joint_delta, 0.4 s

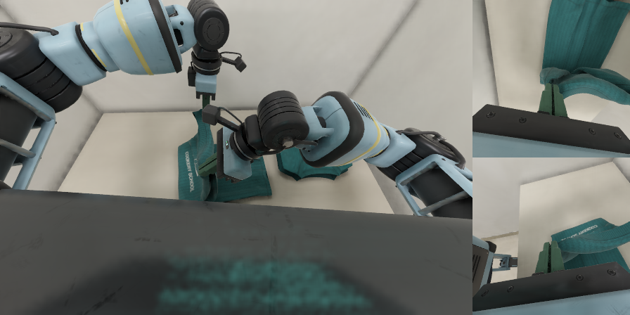R joints 86 22 -72 125 -103 65 1, 308 91 1044, -9 70 -71, 99 13 0, 2. L joints 112 22 -89 85 91 -103 -19, 517 123 1048, -2 17 -98, -99 -13 0, 2. Torso joints 470. Base. Camera 140 5 1375, 53 4 -85, 7 -100 0

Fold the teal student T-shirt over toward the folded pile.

R538487532500542524521498 L559495474488554498492498 B500500500
